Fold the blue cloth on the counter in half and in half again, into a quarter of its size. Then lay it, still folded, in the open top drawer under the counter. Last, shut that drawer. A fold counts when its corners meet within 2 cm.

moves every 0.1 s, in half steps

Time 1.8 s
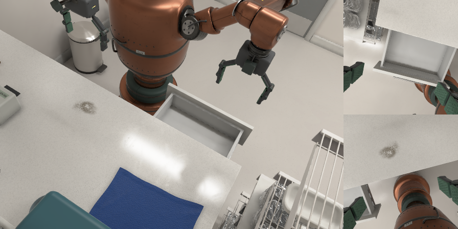C553 R447671450500600500414500551138e400621521 L579675409500600500414500551138e615631487

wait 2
L502502496500498502500
L505506489500498504500e509514491
L511512477497496508500e518526482
L514518465497494510500e523540472
L517526454496490514500e526550463
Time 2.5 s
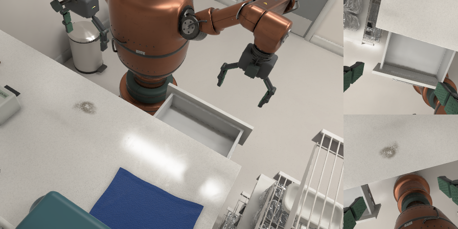C553 R447672450500600500414500551138e400621521 L580676405496600499413497549138e617634485

L514536443498488516500e527560453
R500498502 L511544433498488518500e527570441
L502554424500488518500e522578430
L491562415500488518500e513584419
L476568405500488516500e502588410
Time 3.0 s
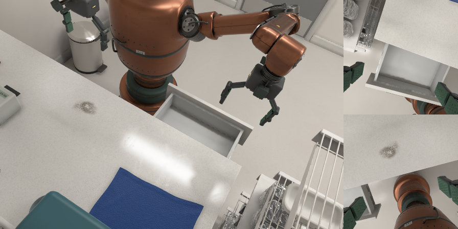C553 R448671450500600500414500551138e400621521 L582685392484599498410486542138e622648473

L459572399500488514500
L439574397503490512500
L419574397503492508500e452578390
L399570396e434568388
L378558398e417556390
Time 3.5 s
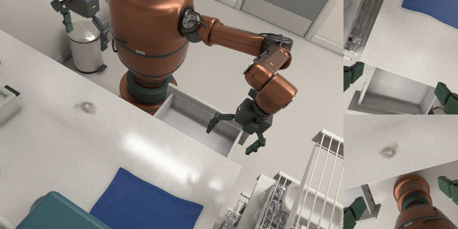C553 R448672450500600500414500551138e400621521 L570700371476597499409477535138e616666451

L360546404498498498500e401542393
L350534415495500493500e392526402
L343522425493500491500e385514413
L342508435489502489500e380506421
Re502498500 L345494445487502487500e378496434
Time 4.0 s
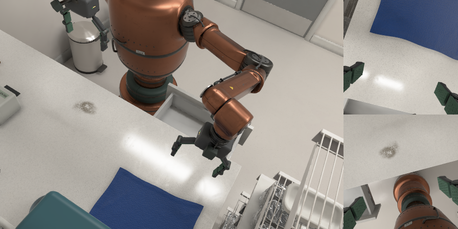C553 R448671450500600500414500551138e400621521 L541707354480598498408481536138e593672431

L352484456485502486500e381486445
L361476465485502486500e390482460
L374470472485502486500e399476471
L392468480485502488500e410474478
L409468486485502488500e425476486
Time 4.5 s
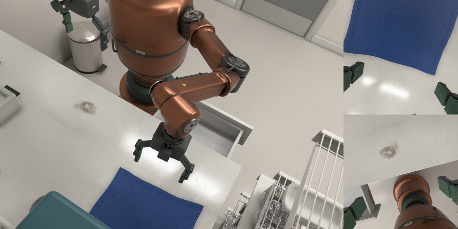C553 R447671450500600500414500551138e400621522 L514703347489599490408493538138e570668422

L430472492487502491500e443482490
L450478495e460488494
L470488497494500497500e476492497
L484492498
hold
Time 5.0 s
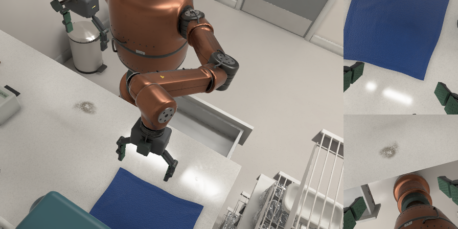C553 R447671450500600500414500551138e400621522 L504699346493599485408500539138e562666421

hold
hold
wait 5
L502498502
hold
hold
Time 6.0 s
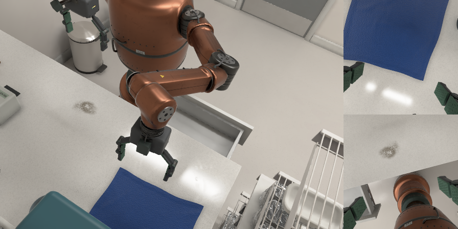C553 R447671450500600500414500551138e400621522 L504699346493598484408500539138e562666421

hold
R510514497496500504460 L494520503500500500460
R521528492489500505460 L489540505500502500460
R532542485485500508460 L485562506500502498460
R538550482481500510460 L483574506500502500460
R542554482479500512460 L481582506500502500460
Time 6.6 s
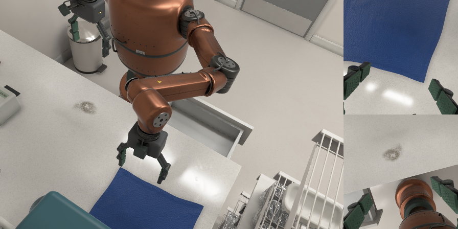C553 R452677448496600493414500551114e401621521 L502707346494599484408500539115e563669421

R542556482477500512460 L481586506500502500460
R542556482479500512460 L483586506500502500460e514534498
R542556482479500512460 L485586506500500500460e512532497
R540550484483500510460 L489582505498500500468
R536544486485500508460 L496576504
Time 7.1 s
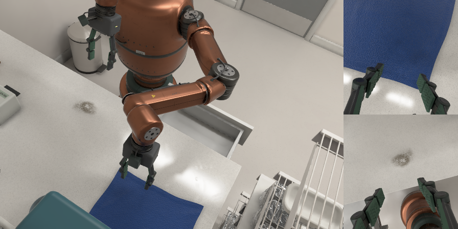C553 R460688444487597479414500551069e406619519 L499725347494599484408501540069e566677420

R527536489487500507466 L498560502
R519526492 L500548502
R511516495
L500514502
R502502500498498500500
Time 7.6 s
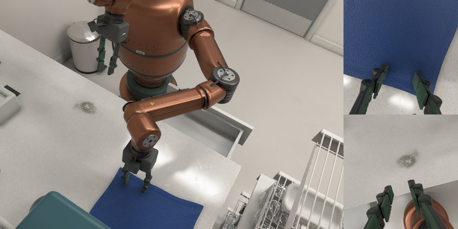C553 R464694442484595474414500551035e409619517 L499733348494598483408501540055e567680420

hold
hold
R500500502500500500500
L500504504
L502506520502502500500
L502506540
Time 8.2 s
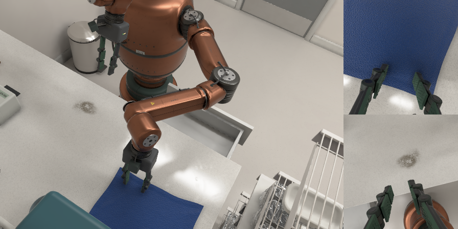C553 R464694443484595473414500551035e409619517 L498733348493598483408501540056e568680420

R500498500 L505508565502504500500
L507512583502506500500
L506514595502506500500
R500500500 L507516601502508500500
L507520605
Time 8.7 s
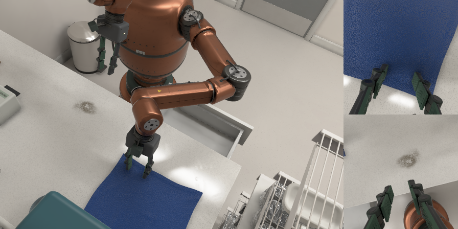C553 R464694443484595473414500551035e409619517 L499733363492598483410500543056e579680423

L506520607504508498500
L508522608
L508522608506508499500
L508522608
L508524608506508501500
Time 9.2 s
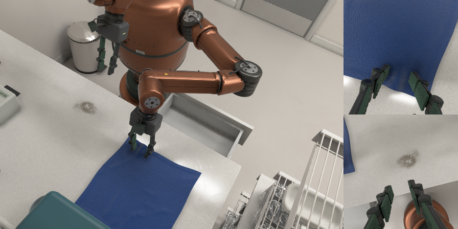C553 R464694443484595473414500551035e409619517 L501734383492598482412501548054e589678427

L507522599
L507520587506506501500
L505504561
L502486534
L500466514
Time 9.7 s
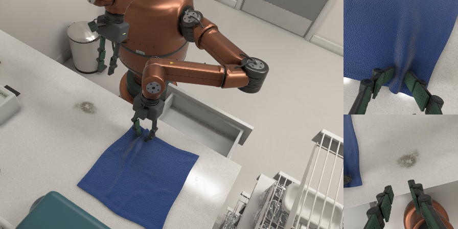C553 R464694443484595473414500551035e409619517 L502734398491598484414500551051e594676431

L500452504
L500458500
L500474500
L500490500
hold
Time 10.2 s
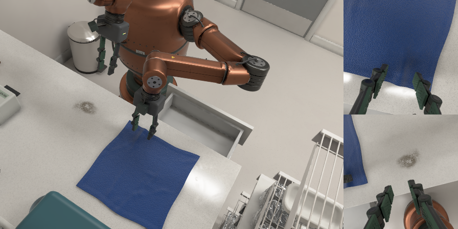C553 R464694442484595473414500551035e409619517 L502728398491598485414500551055e594674431

hold
R513512487e517502488 L527494491498500502478
R529528471e534510469 L556490480
R545544453500498500500e549520453 L590486468496498504500
R557552442 L611484462494498503500
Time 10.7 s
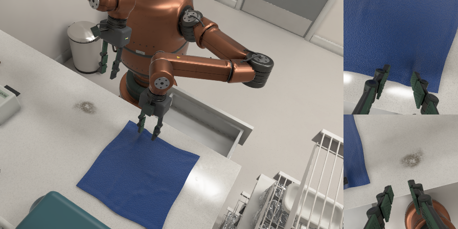C553 R467697439484595474414500551035e413620513 L509727395490598484414499551043e600672435

R559558436 L621482459492498503500
R561562434498498500500 L625480457492498503500
R564562432498496500500 L628480456491498505500
R566562433 L630480456491496505500
R564562432 L628480456490496503500
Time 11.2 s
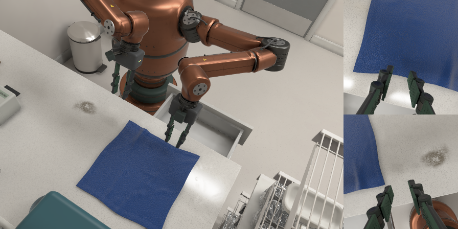C553 R480709425485595474413499549035e426629500 L533723386487597479413499549033e616665451

R561558436498498500500 L621480459492498503500
R554554444 L609482462492498503500
R545544453e554540470 L592486468494498503500
R530530469498498500500 L561490478
L531494491
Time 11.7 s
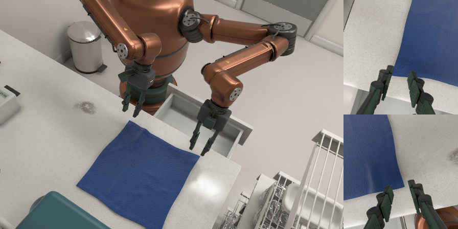C553 R490720414484595474413499548035e439640491 L554720379485595474412499548033e623659464

R505504494
L502498500
hold
hold
hold
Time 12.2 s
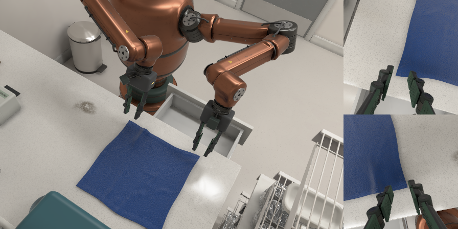C553 R491720413485595473412500548035e440640491 L556720378485595473412500548033e623658465

hold
R498498502
hold
L498498502
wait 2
R498520496500498500500 L494522503498498500500
R495542489498494500500 L490544503498496500500
R495562489 L489562505
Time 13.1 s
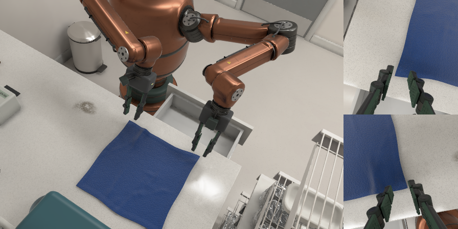C553 R490722413485595473412500547035e439641490 L555722379485595473412500547033e623658465

R495566489 L490564503500496500500
R498556496500498498500 L494556503
R498542498 L498542502
R498526500 L500528502
hold
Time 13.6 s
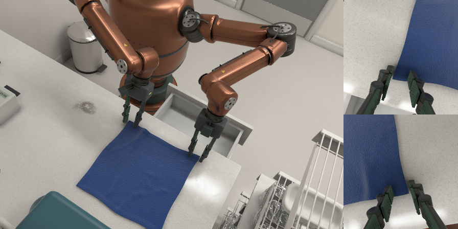C553 R490733411486595472411500545035e438646488 L554733379486595472411500545033e623660463

hold
hold
L500504502500500498500
hold
hold
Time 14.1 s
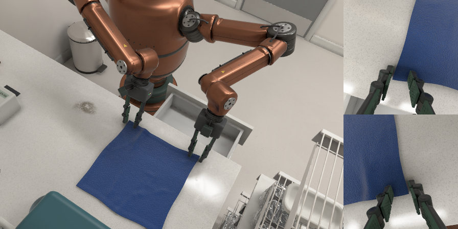C553 R490733412486595472411501545035e438647488 L554733379486595472411500545033e623660463

hold
R500504500
hold
hold
R500506500 L500506500
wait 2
R500506500500500502466 L500504502500500500490
R500504500502500502500 L500506502502500500490
L498506502502500498490
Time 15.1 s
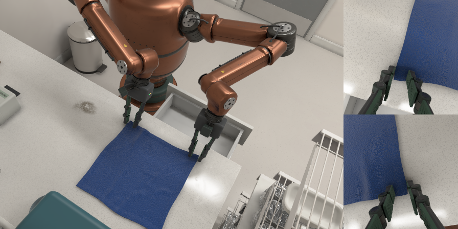C553 R490733411486595472411501545025e438647487 L553733379486595472411500545024e623660463

R500506498 L498504502502500498490
L498504502500500498490
R502506498 L500504502500500498490
L500504502500500500493
L500504500500500500495
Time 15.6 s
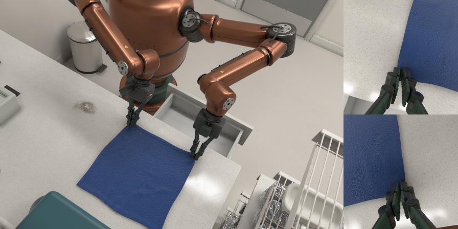C553 R491734411486595472411500545004e439647487 L552734379486595473411500546006e622660463

hold
hold
R506494515 L510492515500500498500
R517480532 L518478534
R528462553 L526460555500500498490
R535442566500500502500 L533444570
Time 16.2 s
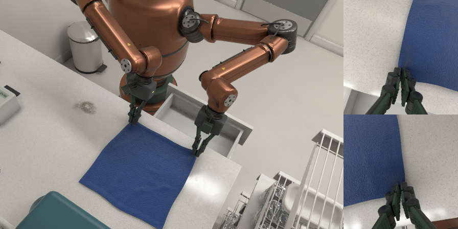C553 R493732415486595472411500545004e439644488 L554731383486595473411500546004e624657467

R537428570 L532430572
R533422566 L533420568
R530414558 L530412560
R526408553 L526404555
R525402549e510446537 L525400551
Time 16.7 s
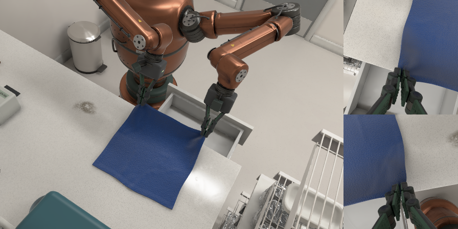C553 R500716427485595472411500545004e440633495 L560716396486595472411500546004e627650483

R520404542e510450537 L522402543
R506416515e509466525 L506412515
R488434479 L490430481
R470462444 L472460445
R458488421 L460486421
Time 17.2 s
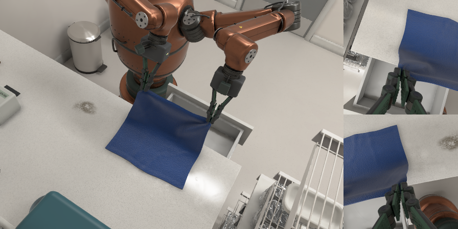C553 R500700428485595473411499545004e441627499 L561700397486595473411500546004e627650483

R457502417 L459502417
R460506425 L462506425
R471504449 L473502449
hold
hold
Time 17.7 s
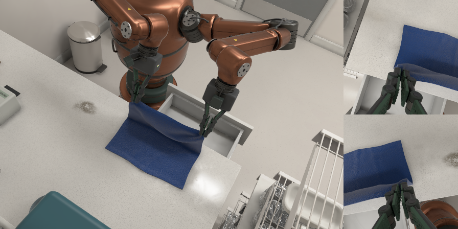C553 R494701415485595473411499545004e442634494 L554701384486595473411500546004e623656466

hold
hold
hold
hold
hold
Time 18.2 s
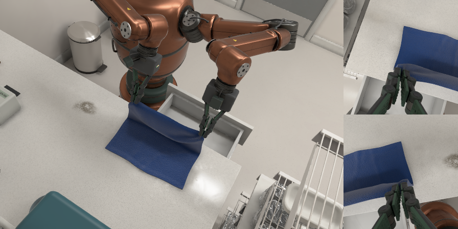C553 R493701415485595473411499545004e442634494 L554701384486595473411500546004e623656466

hold
R490516483 L488516481
R480534466 L478534461
R469552448 L466554444
R464564440 L461564433
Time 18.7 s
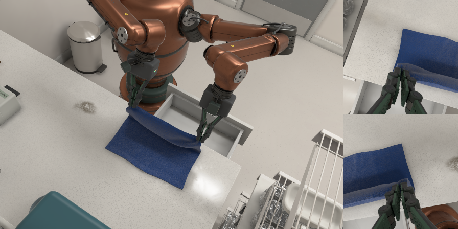C553 R491705410485595473411499545004e441638492 L551705379486595473411500546004e621659461

R464570442 L463572436498498502500
R466576446 L466578440
R471582451 L472582447
R473584453e500554478 L475584453
R478576461e504548480 L480574462
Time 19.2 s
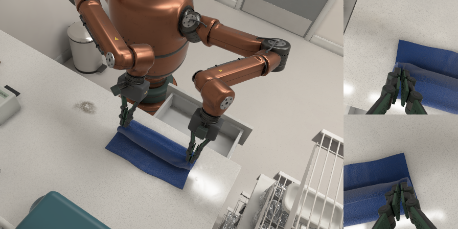C553 R485720399485595473411499545004e441650486 L545720367486595473411500545004e615668450

R483560472 L485560472e486520478
R490538483 L492536483
L495518491
hold
R500502502500502498500
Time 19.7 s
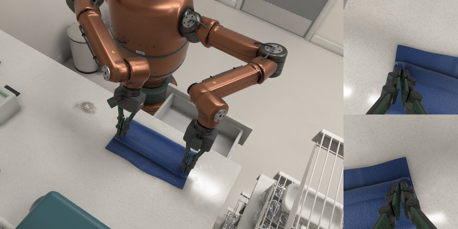C553 R483728395485595473411499545004e442655484 L543728363486595472411500545004e614671447

hold
hold
R498500502500500500500
R498498502500500500525 L502498502500500498526
R496498504 L504498500500502498500
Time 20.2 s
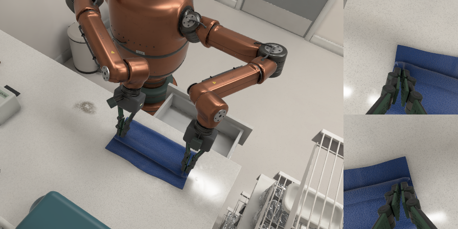C553 R483729395486595473411500546008e442655484 L543728363486595472411500545006e613671447

R494498503 L506498499
R488498501498498502500 L507498493498502500500
R482500496494498503500 L508500485494500501500
R475500485489500505500 L501500474489500505500
R473498473485500506500 L492498463485500508500
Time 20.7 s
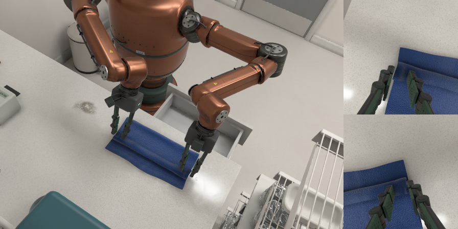C553 R480729395485594470411500545029e440654484 L544729361485594470411501546030e614671447

R474486463483500508500 L484486458483500510500
R478470463483500508500 L482470460483500508500
R488446481491500505500 L488446481489500505500
R500424502500500500500 L498424504500500500500
R517410528511500493500 L509412531511500493500
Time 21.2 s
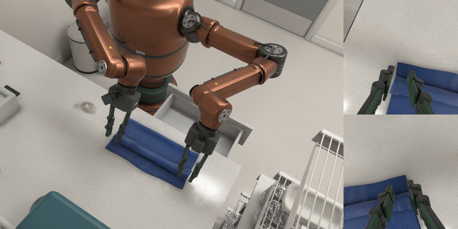C553 R476722390481591463411500546029e440651486 L542722355481591463411500546030e613671447

R529410545519500490500 L516408552519500490500
R538416556517500492500 L521416567519500490500
R542430559513500493500 L521428569
R531452546 L516452554
R519474526504500498500
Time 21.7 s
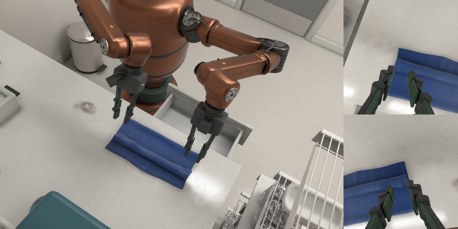C553 R483706399486595471411500546029e442644489 L545706366486595471411501546030e614666449

L503490512
hold
L500498502502500498500
R500496504
hold
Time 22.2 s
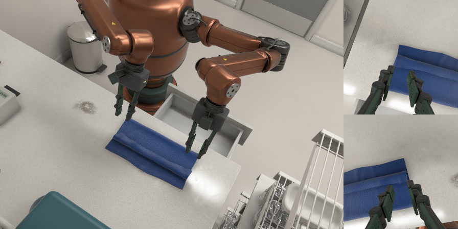C553 R484705400486595473411500546029e442644489 L546705368486595472411501546030e614666449

hold
hold
hold
R503522494498500500529 L490520501498500502528
R505546487 L480544500
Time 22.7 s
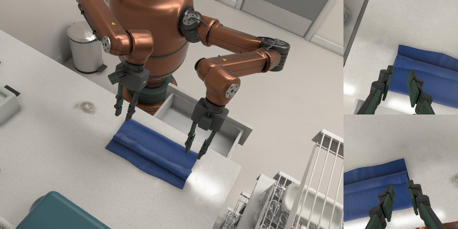C553 R484706400486595472411500546031e442644489 L545706368486595472411501546034e614666449

R508572479496502502500 L472570501498502504500
R511582475 L466582500496502504500
R509588475494502503500e518540482 L468588499494502503500
R505586474494500503500e518538484 L468586495493500505500
R499578474492500503500 L475578489493500505500
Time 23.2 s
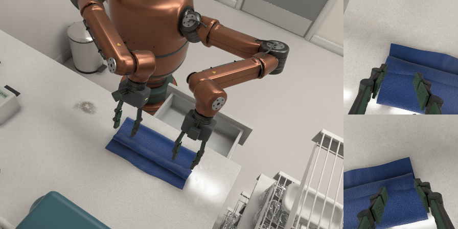C553 R486723395484594470411500546058e445652485 L539723367484594469411500546058e615669449

R493566473492500503500 L480566482493500505500
R487544470492500503500 L483544474494500503500
R482524466492500503500 L481524468492500503500
R478510461492500503500 L480510464492500503500
R478504459494500503500 L478504459492500503500
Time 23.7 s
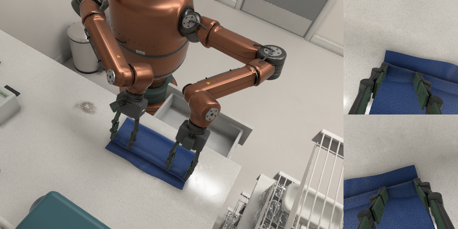C553 R483730388482592465411500547058e447657483 L535730361482592465411500546058e613673446

R476502459494500503500 L476500459493500505500e480512478
R476498457494500503500 L476500457493500505500
R476496459492500503500 L476498457492500503500
R476492461491500505500 L478492459492500503500
R477474469489500507500 L486472464487500505500
